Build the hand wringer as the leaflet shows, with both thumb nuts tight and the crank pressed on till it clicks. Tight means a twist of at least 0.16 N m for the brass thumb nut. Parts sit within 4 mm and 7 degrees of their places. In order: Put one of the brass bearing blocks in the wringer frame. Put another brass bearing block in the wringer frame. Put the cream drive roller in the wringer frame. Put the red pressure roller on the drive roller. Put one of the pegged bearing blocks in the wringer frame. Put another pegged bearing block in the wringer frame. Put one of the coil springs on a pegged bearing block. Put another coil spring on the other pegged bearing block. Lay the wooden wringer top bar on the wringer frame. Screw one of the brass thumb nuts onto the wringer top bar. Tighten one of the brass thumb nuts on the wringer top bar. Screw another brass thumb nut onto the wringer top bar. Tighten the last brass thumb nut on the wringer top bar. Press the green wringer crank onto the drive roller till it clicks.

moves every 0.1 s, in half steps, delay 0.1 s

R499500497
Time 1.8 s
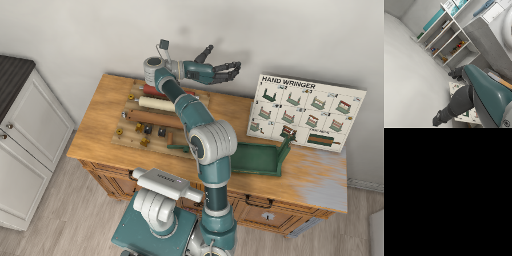C561 R522683417573511567568493427096t515488623i521606624m504606625r487607622l472604602e510671335

R499496497
R499488497e499492502
R499478497e499480502
R499468497e499468502
R497460497e501462503
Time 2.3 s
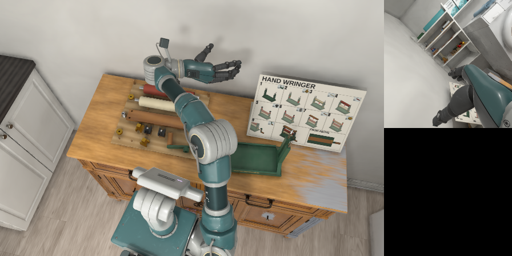C561 R522680417573512567568493427096t515488623i521606624m504606625r487607622l472604602e510667335

R497450497e499456502
R499442497e500454500
R499446497e500454500
R499448497e499456502
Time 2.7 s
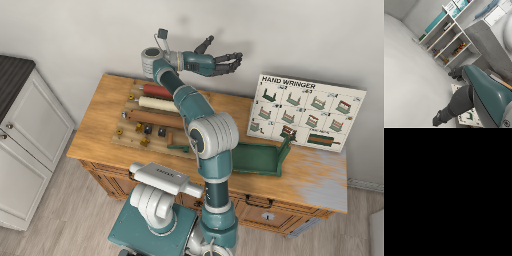C561 R522670417573512567568493427096t515488623i521606624m504606625r487607622l472604602e510658334

R499456497e499456502
R499456497e499456502
R499456497e501456503
R499452497e501456503
